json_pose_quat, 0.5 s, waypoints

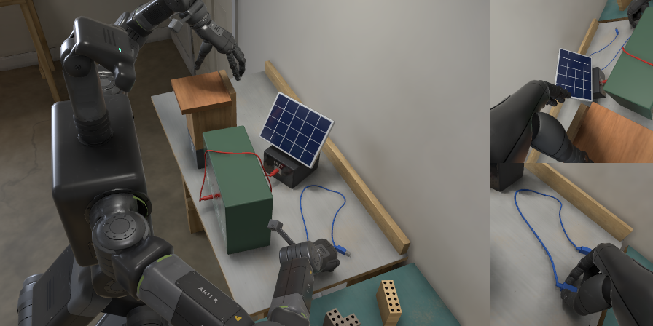R 444 -172 21, -5 20 -98, 94 35 2, 0, tips 15 35 124, 16 57 125, 7 44 69, -10 40 61, -20 40 55. L 330 293 330, -6 8 -99, -86 51 9, 96, tips 15 12 123, 21 -106 124, 4 -106 125, -13 -107 122, -28 -104 102. Base. Camera 94 -757 1049, 20 68 -71, 96 -29 0
{"right": {"position": [0.444, -0.172, 0.021], "rotation": [0.080, -0.564, -0.819, -0.068], "gripper": 0.000, "thumb": [0.015, 0.035, 0.124], "index": [0.016, 0.057, 0.125], "middle": [0.007, 0.044, 0.069], "ring": [-0.010, 0.040, 0.061], "little": [-0.020, 0.040, 0.055]}, "left": {"position": [0.330, 0.293, 0.330], "rotation": [0.007, 0.493, -0.868, -0.051], "gripper": 0.096, "thumb": [0.015, 0.012, 0.123], "index": [0.021, -0.106, 0.124], "middle": [0.004, -0.106, 0.125], "ring": [-0.013, -0.107, 0.122], "little": [-0.028, -0.104, 0.102]}, "base": [0.000, 0.000, 0.000]}

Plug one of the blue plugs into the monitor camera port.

{"right": {"position": [0.446, -0.174, 0.023], "rotation": [0.092, -0.431, -0.896, -0.052], "thumb": [0.016, 0.050, 0.119], "index": [0.018, 0.043, 0.120], "middle": [0.007, 0.044, 0.064], "ring": [-0.010, 0.041, 0.058], "little": [-0.021, 0.040, 0.052]}}
